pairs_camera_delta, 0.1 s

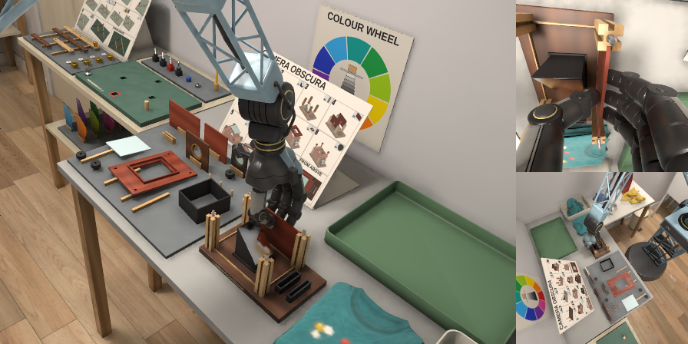R 38 98 1004, 8 82 57, 70 -45 55, 1, tips 0 -14 176, 30 11 178, 0 10 178, -30 10 178. Camera 768, 10 -80 -59

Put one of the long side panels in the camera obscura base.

position x=+0 y=+1 z=+1 grip=+1 thumb thumb_x=+0 thumb_y=-1 thumb_z=+0 index index_x=+0 index_y=-1 index_z=+0 middle middle_x=+0 middle_y=-1 middle_z=+0 ring ring_x=+0 ring_y=+0 ring_z=+0
